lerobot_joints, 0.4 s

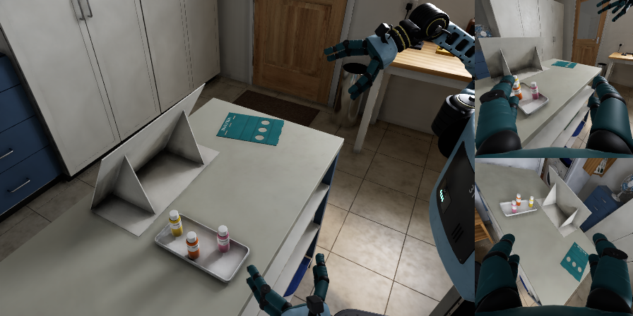R joints 94 127 -48 142 -58 61 -113, 344 -324 369, 80 26 -54, 52 -76 40, 112, tips 19 -66 131, 19 66 131, -19 66 131, -19 -66 131. L joints -8 17 19 127 -82 76 -146, 420 159 187, 41 -91 -7, -91 -41 -3, 112, tips 19 66 131, 19 -66 131, -19 -66 131, -19 66 131. Torso joints 682. Base. Camera 432 507 757, 17 -74 -65, -98 -22 -1
{"right_j1.pos": 94.3, "right_j2.pos": 127.3, "right_j3.pos": -47.9, "right_j4.pos": 142.1, "right_j5.pos": -58.0, "right_j6.pos": 61.3, "right_j7.pos": -112.5, "right_grip.pos": 100, "right_thumb_x.pos": 18.6, "right_thumb_y.pos": -65.8, "right_thumb_z.pos": 131.2, "right_index_x.pos": 18.6, "right_index_y.pos": 65.7, "right_index_z.pos": 131.2, "right_middle_x.pos": -18.6, "right_middle_y.pos": 65.7, "right_middle_z.pos": 131.2, "right_ring_x.pos": -18.6, "right_ring_y.pos": -65.7, "right_ring_z.pos": 131.2, "left_j1.pos": -7.7, "left_j2.pos": 17.2, "left_j3.pos": 18.6, "left_j4.pos": 127.0, "left_j5.pos": -82.0, "left_j6.pos": 75.9, "left_j7.pos": -146.5, "left_grip.pos": 100, "left_thumb_x.pos": 18.6, "left_thumb_y.pos": 66.1, "left_thumb_z.pos": 131.0, "left_index_x.pos": 18.6, "left_index_y.pos": -66.2, "left_index_z.pos": 131.0, "left_middle_x.pos": -18.6, "left_middle_y.pos": -66.2, "left_middle_z.pos": 131.0, "left_ring_x.pos": -18.6, "left_ring_y.pos": 66.2, "left_ring_z.pos": 131.0, "t1.pos": 682.0, "forward.pos": 0.0, "left.pos": 0.0, "turn_left.pos": 0.0}

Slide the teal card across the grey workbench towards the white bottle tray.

{"right_j1.pos": 94.3, "right_j2.pos": 127.2, "right_j3.pos": -47.8, "right_j4.pos": 142.1, "right_j5.pos": -58.0, "right_j6.pos": 61.4, "right_j7.pos": -112.5, "right_grip.pos": 100, "right_thumb_x.pos": 18.6, "right_thumb_y.pos": -65.8, "right_thumb_z.pos": 131.2, "right_index_x.pos": 18.6, "right_index_y.pos": 65.7, "right_index_z.pos": 131.2, "right_middle_x.pos": -18.6, "right_middle_y.pos": 65.7, "right_middle_z.pos": 131.2, "right_ring_x.pos": -18.6, "right_ring_y.pos": -65.7, "right_ring_z.pos": 131.2, "left_j1.pos": -7.7, "left_j2.pos": 17.2, "left_j3.pos": 18.7, "left_j4.pos": 126.9, "left_j5.pos": -81.9, "left_j6.pos": 76.0, "left_j7.pos": -146.6, "left_grip.pos": 100, "left_thumb_x.pos": 18.6, "left_thumb_y.pos": 66.1, "left_thumb_z.pos": 131.0, "left_index_x.pos": 18.6, "left_index_y.pos": -66.2, "left_index_z.pos": 131.0, "left_middle_x.pos": -18.6, "left_middle_y.pos": -66.2, "left_middle_z.pos": 131.0, "left_ring_x.pos": -18.6, "left_ring_y.pos": 66.2, "left_ring_z.pos": 131.0, "t1.pos": 682.0, "forward.pos": 4.6, "left.pos": -42.3, "turn_left.pos": -11.0}
